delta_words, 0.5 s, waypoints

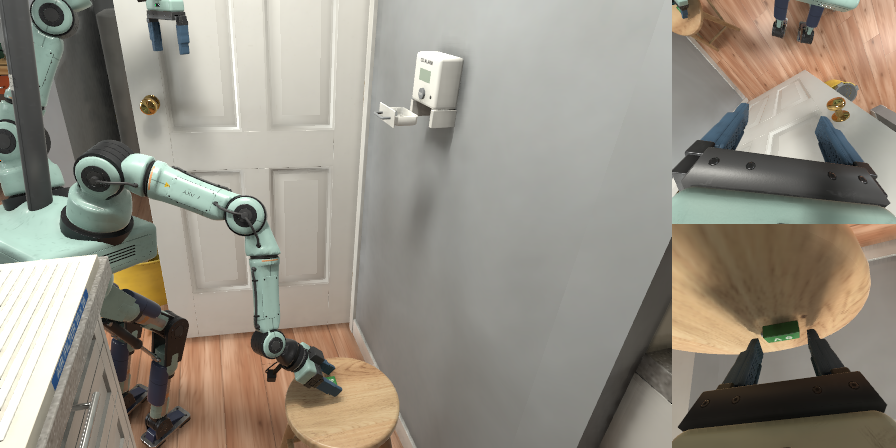R 20 890 819, 69 71 17, -25 0 97, 63. L -456 158 1315, 0 100 0, -87 0 49, 94. Camera 1368, 2 47 88, 100 -3 0

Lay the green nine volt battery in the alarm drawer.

R right 1 up 15 away 1 close 27
